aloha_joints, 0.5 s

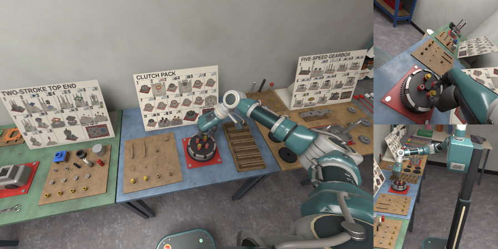R joints 42 48 -54 84 94 -70 -72, 503 -181 903, 0 -2 -100, -3 100 -2, 8, tips 15 31 124, 16 64 125, 7 45 63, -10 42 56, -22 42 51. Torso joints 814. Base. Head -11 53. Camera 126 -19 1527, 59 -11 -80, -19 -98 0
[0.732, 0.843, -0.939, 1.467, 1.649, -1.226, -1.258, 0.08, 0.015, 0.031, 0.124, 0.016, 0.064, 0.125, 0.007, 0.045, 0.063, -0.010, 0.042, 0.056, -0.022, 0.042, 0.051, 0.814, 0.000, 0.000, 0.000, -0.192, 0.924]

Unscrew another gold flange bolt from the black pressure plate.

[0.413, 0.918, -0.729, 1.838, 0.937, -0.898, -0.016, 0.09, 0.015, 0.030, 0.124, 0.015, 0.065, 0.125, 0.007, 0.043, 0.071, -0.010, 0.041, 0.062, -0.022, 0.039, 0.058, 0.815, 0.000, 0.000, 0.000, -0.193, 0.924]
